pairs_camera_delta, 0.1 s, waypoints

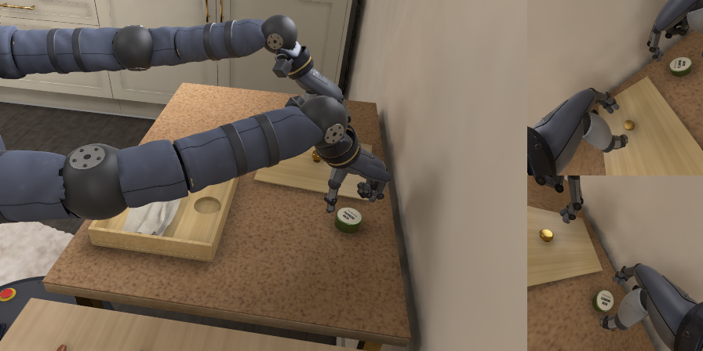R 160 44 768, -4 80 60, 89 -25 39, 73, tips 15 3 124, 24 91 125, 7 91 126, -10 40 66, -22 39 60. L 122 -98 912, -5 80 60, -99 -12 8, 52, tips 15 -14 125, 24 -81 125, 6 -81 125, -10 -41 66, -21 -39 60. Base. Camera 557, 5 -79 -61

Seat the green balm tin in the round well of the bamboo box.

R: position x=+0 y=+2 z=+2 grip=+1 thumb thumb_x=+0 thumb_y=+0 thumb_z=+0 index index_x=+0 index_y=+0 index_z=+0 middle middle_x=+0 middle_y=+1 middle_z=+1 ring ring_x=+0 ring_y=+0 ring_z=-1 little little_x=+0 little_y=+0 little_z=+0 | L: thumb thumb_x=+0 thumb_y=+0 thumb_z=+0 index index_x=+0 index_y=+0 index_z=+0 middle middle_x=+0 middle_y=+0 middle_z=+0 ring ring_x=+0 ring_y=+0 ring_z=+0 little little_x=+0 little_y=+0 little_z=+1 | base forward=+0 left=+0 turn_left=+0.0
